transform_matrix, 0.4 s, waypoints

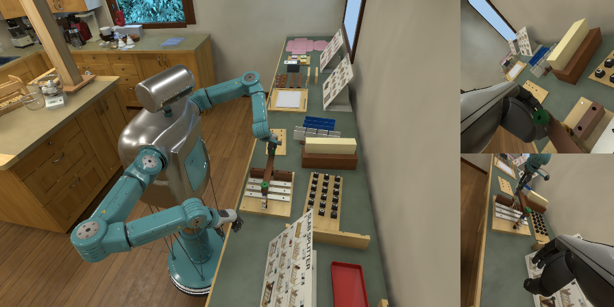R 358 -309 1074, 0 0 -100, 71 70 0, 33, tips 15 23 124, 22 70 125, 4 71 125. L 446 204 1041, -1 0 -100, -20 -98 1, 27, tips 15 -25 124, 21 -67 126, 4 -67 125. Base. Camera 582 -832 1893, -25 73 -63, 96 25 -9
right matrix: -0.703 0.711 0.003 0.358 0.711 0.703 0.003 -0.309 -0.001 0.004 -1.000 1.074; gripper: 0.033; thumb: 0.015 0.023 0.124; index: 0.022 0.070 0.125; middle: 0.004 0.071 0.125
left matrix: 0.980 -0.198 -0.011 0.446 -0.198 -0.980 -0.005 0.204 -0.010 0.007 -1.000 1.041; gripper: 0.027; thumb: 0.015 -0.025 0.124; index: 0.021 -0.067 0.126; middle: 0.004 -0.067 0.125
base: 0.000 0.000 0.000

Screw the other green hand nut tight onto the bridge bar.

right matrix: -0.702 0.712 0.000 0.358 0.712 0.702 -0.002 -0.309 -0.001 -0.001 -1.000 1.075; gripper: 0.032; index: 0.022 0.070 0.126
left matrix: 0.850 -0.526 -0.016 0.446 -0.526 -0.850 -0.005 0.203 -0.011 0.013 -1.000 1.040; gripper: 0.012; thumb: 0.017 -0.042 0.120; index: 0.020 -0.053 0.122; middle: 0.004 -0.060 0.123
